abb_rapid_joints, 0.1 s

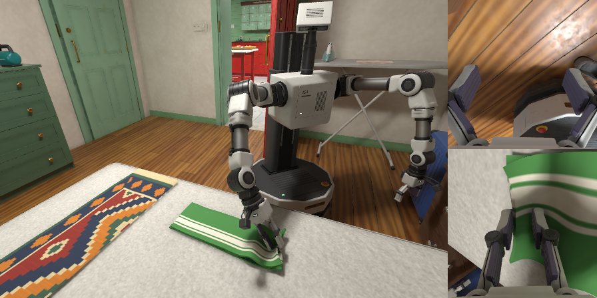R joints 115 41 67 34 -33 -26, 677 -532 549, 52 29 -80, -50 -66 -56, 23. L joints 107 0 90 0 -17 0, 563 248 407, 0 0 -100, 0 -100 0, 96. Torso joints 325. Camera 1100 -828 1122, -85 29 -45, 33 94 -3
T_ROB_R: MoveAbsJ [114.7,40.8,66.5,34.4,-33.1,-26.0], vmax, fine, tool0;
T_ROB_R: g_MoveTo 23.5;
T_ROB_L: MoveAbsJ [106.9,0.0,89.5,-0.3,-17.1,0.3], vmax, fine, tool0;
T_ROB_L: g_MoveTo 96.0;
Set_torso [324.7];

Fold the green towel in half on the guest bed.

T_ROB_R: MoveAbsJ [115.2,36.8,66.3,15.5,-30.0,-5.9], vmax, fine, tool0;
T_ROB_R: g_MoveTo 19.6;
T_ROB_L: MoveAbsJ [106.9,-0.1,89.5,-0.3,-17.1,0.3], vmax, fine, tool0;
